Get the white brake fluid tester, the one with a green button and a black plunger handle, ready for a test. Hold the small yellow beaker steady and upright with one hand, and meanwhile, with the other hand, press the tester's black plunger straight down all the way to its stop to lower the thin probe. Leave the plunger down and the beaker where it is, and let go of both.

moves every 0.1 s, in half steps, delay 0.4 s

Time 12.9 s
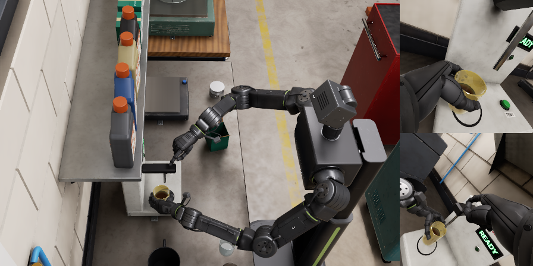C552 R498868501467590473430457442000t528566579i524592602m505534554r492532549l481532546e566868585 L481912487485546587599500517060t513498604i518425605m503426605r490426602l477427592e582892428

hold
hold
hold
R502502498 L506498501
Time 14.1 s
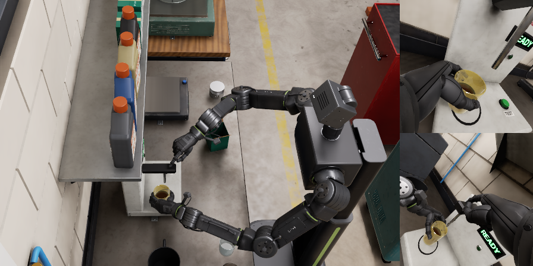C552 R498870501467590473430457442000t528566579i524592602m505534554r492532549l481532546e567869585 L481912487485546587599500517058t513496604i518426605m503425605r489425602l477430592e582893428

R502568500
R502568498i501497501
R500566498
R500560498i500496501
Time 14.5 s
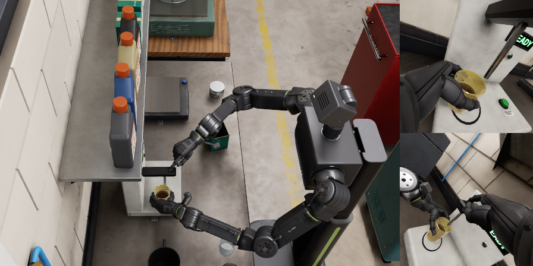C552 R498879501467590472431457442000t528566579i524594601m505534554r492532549l481532546e568870586 L482912487485546587599500517058t513496604i518426605m503425605r489425602l477430592e582893428

R500554498
R502544500
R502534500i500497502
R504524500i500496502
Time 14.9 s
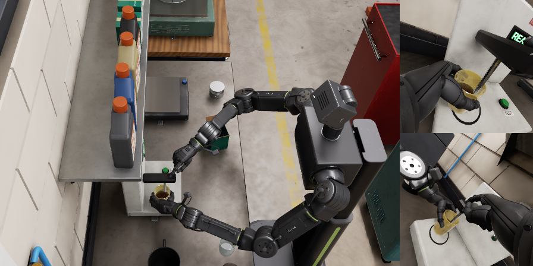C552 R498890501467590472431457442000t528566579i525593601m505534554r492532549l481532546e571875587 L482912487485546587599500517058t513496604i518426605m503425605r489425602l477430592e582893428

R502518500i500497502
hold
R500510498i499494502
Ri499492503
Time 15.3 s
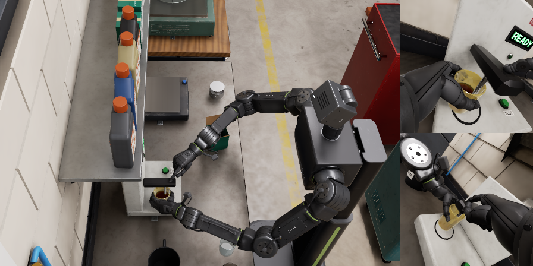C552 R498897501467590472431457442000t528566579i525593602m505534554r492532549l481532546e573878586 L482912487485546587599500517058t513496604i518426605m503425605r489425602l477430592e582893428

Ri499491503 Lt502486499i499507500
hold
Ri499490503
hold
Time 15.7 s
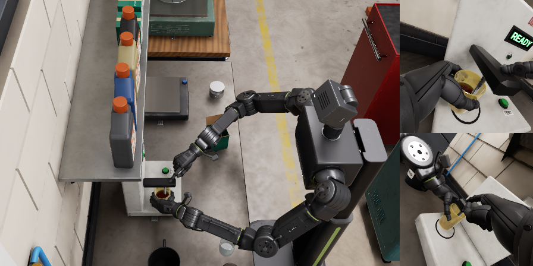C552 R498898501466590471431456443000t528566579i525596600m505534554r492532549l481532546e574879586 L482912488485546587599500517058t512496604i518426605m503425605r489425602l477430592e582893428

hold
L500500498
hold
Ri500490504 Lt499486499i500508500
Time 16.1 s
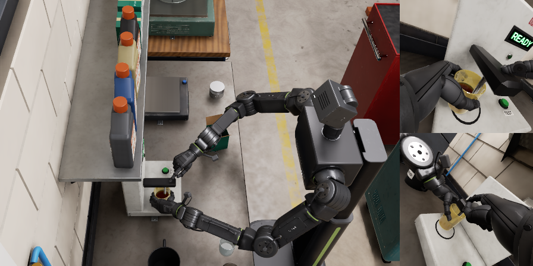C552 R498898501466589471431455443000t528566579i524596600m505534554r492532549l481532546e574879586 L482912488485546587599500517058t513496604i517425605m503425605r489425602l477430592e582893428

hold
Ri500489504
Ri499488504
R500502498i499487504 Lt500493500i500504500m500502500r500501500
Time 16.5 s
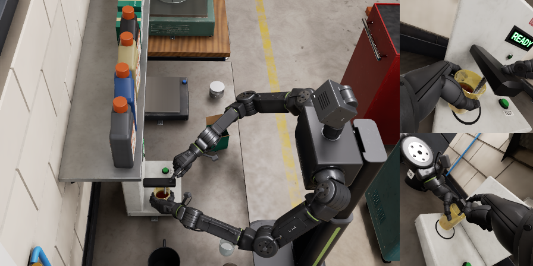C552 R498898501466590471431455443000t528566579i524595600m505534554r492532549l481532546e574879586 L482912487485546587599500517058t514496604i517425605m503425605r489425602l477430592e582893428

R502492500i499486504 Lt501500500i500499500m500501500r500501500
R506476503 Lt500501500m500499500r500499500l500499500
R511458505i499487504 Lt500501500i500498500m500498500r500498500l500498500
R519444512i499490503 L505498493t500501500i500498500m500497500r500497500l500497500
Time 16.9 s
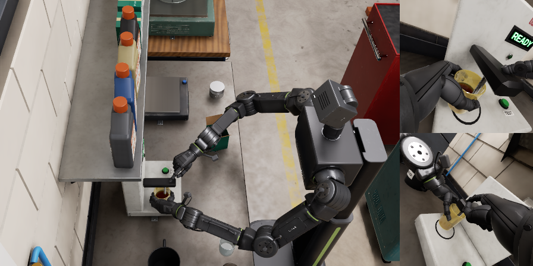C552 R498898501466589471431455443000t528566579i525595601m505534554r492532549l481532546e574879586 L482912487485546587599500517058t513496604i517426605m503425605r489425602l477430592e582893428

R526436517i500501500 L508496483t500502500i500497500m500497500r500496500l501499500
R534434520i501508498 L510494465t500508500i500492500m500492500r500492500l500492498
R538438522i501509498 L512492447t500512499i500491500m500488500r500489500l500488495
R541444525i500507498 L514486431i500493500l499487494
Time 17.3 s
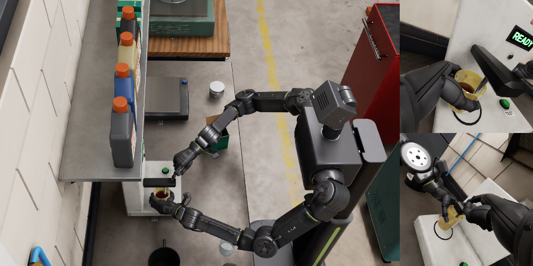C552 R499894502467590472431457442000t528566579i524582605m505534554r492532549l481532546e573877587 L481913487485546587599500517062t513498604i517424605m503424605r489424602l477428592e582893428

R543446527 L517474419i500495499r500495500
R547448529 L517460417
R551450532 L517444419
R551454532 L514430429498502500500
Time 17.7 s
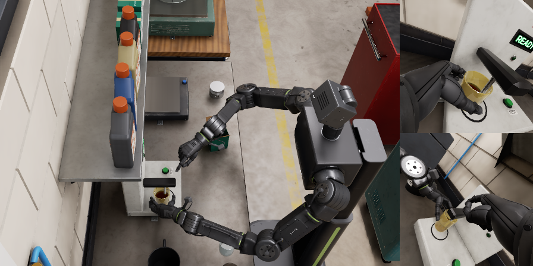C552 R504883505467590473430457442000t528566579i524590603m505534554r492532549l481532546e574873592 L483912481485546587598500517081t513508604i517414605m503413606r489413602l477419589e584893424

R547460531 L513420439
R541466527 L512416449
R534472522 L509418459500500500500
R526478517 L508430469
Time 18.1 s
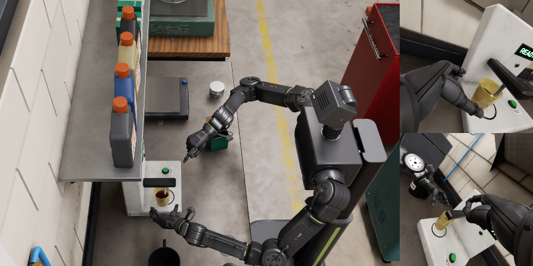C552 R512874511467590473431457442000t528566579i524592602m505534554r492532549l481532546e576868599 L485905466485546587598500517081t513511603i517411604m503410605r489410602l477414587e587891415

R519484512 L507444477
R513488508 L506464487
hold
L502492498
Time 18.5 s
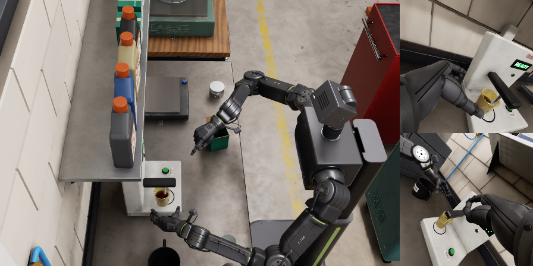C552 R519869515467590473430457442000t528566579i524592602m505534554r492532549l481532546e580865604 L487891458485547587599500517081t513511603i517411604m503410605r489410602l477414587e588887407

hold
hold
hold
hold
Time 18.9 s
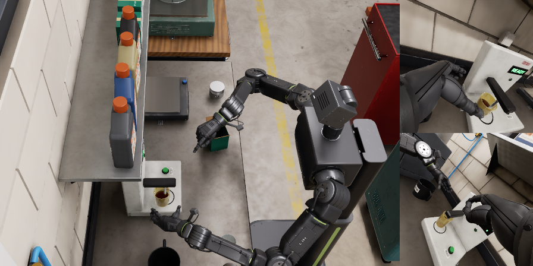C552 R521867517467590473430457442000t528566579i524592602m505534554r492532549l481532546e581863606 L487885455485547587599500517081t513511603i517411604m503410605r489410602l477413586e588884404

hold
L504500502
hold
hold
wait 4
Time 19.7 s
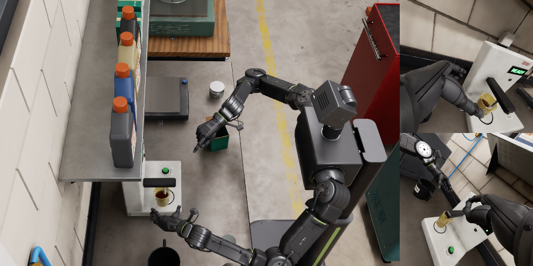C552 R521867517467590473430457442000t528566579i524592602m505534554r492532549l481532546e581863606 L487885455485547587599500517081t513511603i517411604m503410605r489410602l477413586e588884404

hold
hold
hold
hold
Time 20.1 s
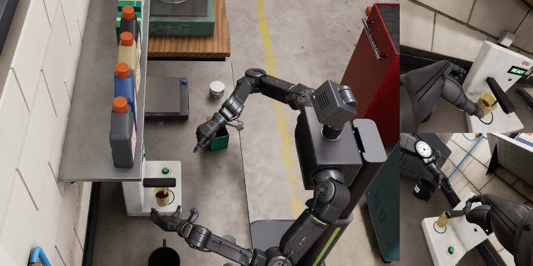C552 R521867516467590473430457442000t528566579i524592602m505534554r492532549l481532546e581863606 L487885455485547587599500517081t513511603i517411604m503410605r489410602l477413586e588884404

hold
hold
hold
hold
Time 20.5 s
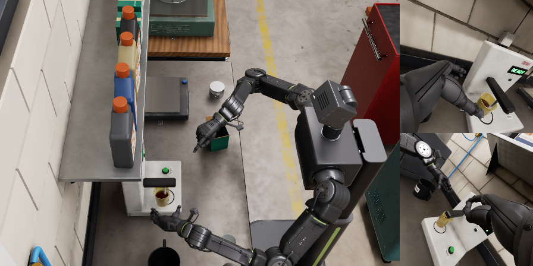C552 R521867516467590473430457442000t528566579i524592602m505534554r492532549l481532546e581863606 L487885455485547587599500517081t513511603i517411604m503410605r489410602l477413586e588884404

done
